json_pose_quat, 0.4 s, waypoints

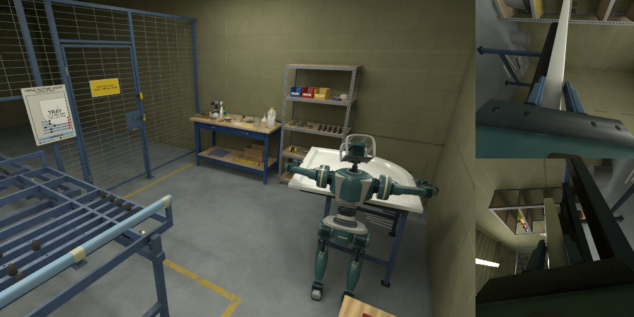R 649 -502 65, 85 52 -10, 1 -21 -98, 36. L 650 499 54, 85 -52 -11, 0 -21 98, 36. Base. Camera -1955 15 1141, 84 39 -37, 42 -91 0
{"right": {"position": [0.649, -0.502, 0.065], "rotation": [0.551, -0.678, 0.305, -0.380], "gripper": 0.036}, "left": {"position": [0.650, 0.499, 0.054], "rotation": [0.550, 0.680, 0.304, 0.377], "gripper": 0.036}, "base": [0.000, 0.000, 0.000]}

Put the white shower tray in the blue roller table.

{"right": {"position": [0.649, -0.500, 0.093], "rotation": [0.572, -0.656, 0.292, -0.397], "gripper": 0.001}, "left": {"position": [0.651, 0.498, 0.086], "rotation": [0.572, 0.654, 0.293, 0.399], "gripper": 0.000}}
